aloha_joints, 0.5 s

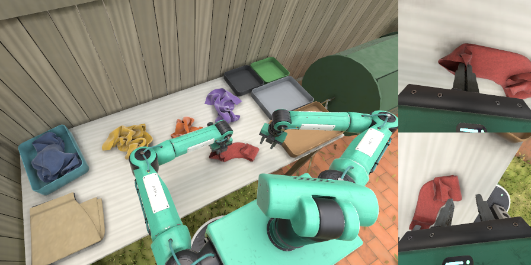R joints 77 76 -88 134 -100 85 -64, 395 -330 139, 0 0 -100, -84 -54 0, 44. L joints 78 3 -98 89 -102 82 -94, 495 -116 59, -1 0 -100, -3 -100 0, 3. Torso joints 652. Base. Camera 87 221 1067, 47 -25 -85, -44 -90 2
[1.365, 0.048, -1.708, 1.558, -1.775, 1.423, -1.635, 0.02, 1.341, 1.325, -1.529, 2.346, -1.743, 1.482, -1.114, 0.40, 0.652, 0.000, 0.000, 0.000]

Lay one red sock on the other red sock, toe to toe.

[1.351, -0.105, -1.709, 1.394, -1.773, 1.421, -1.644, 0.01, 1.341, 1.324, -1.530, 2.345, -1.743, 1.482, -1.114, 0.40, 0.651, 0.000, 0.000, 0.000]
